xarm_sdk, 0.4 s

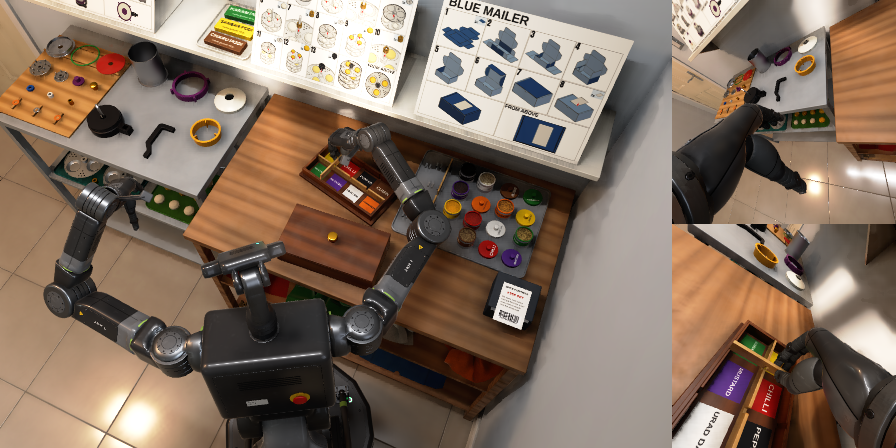R 690 -233 66, 7 7 -100, 74 67 10, 0, tips 15 39 124, 24 54 126, 7 54 125, -10 42 56, -22 42 51. L 480 328 228, 0 0 -100, -100 0 0, 96, tips 15 12 123, 21 -106 124, 4 -106 125, -13 -107 122, -28 -104 102. Base. Camera -338 -150 1471, 49 -3 -87, -11 -99 -3
right.set_servo_cartesian([690.4, -232.5, 66.2, 174.4, -0.4, 132.2])
right.set_gripper_position(1)
right.move_thumb(15.0, 38.9, 123.8)
right.move_index(23.9, 53.7, 125.6)
right.move_middle(6.7, 54.3, 125.3)
right.move_ring(-9.7, 42.0, 56.3)
right.move_little(-22.0, 41.8, 51.2)
left.set_servo_cartesian([479.5, 328.2, 228.1, 179.9, -0.1, -90.0])
left.set_gripper_position(850)
left.move_thumb(15.0, 12.0, 123.1)
left.move_index(21.1, -105.7, 124.2)
left.move_middle(4.0, -106.2, 125.3)
left.move_ring(-12.6, -106.9, 121.5)
left.move_little(-28.1, -104.4, 102.2)
base.move(0.0, 0.0, 0.0)

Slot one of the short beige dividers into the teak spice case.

right.set_servo_cartesian([693.6, -230.0, 63.3, 176.9, -0.2, 132.2])
right.set_gripper_position(0)
right.move_thumb(16.8, 54.1, 118.1)
right.move_index(21.7, 46.3, 122.9)
right.move_middle(5.5, 48.0, 122.0)
right.move_ring(-9.8, 41.8, 56.3)
right.move_little(-21.5, 41.4, 51.6)
left.set_servo_cartesian([479.4, 328.0, 228.4, 179.9, 0.0, -90.0])
base.move(0.1, 0.0, 0.0)
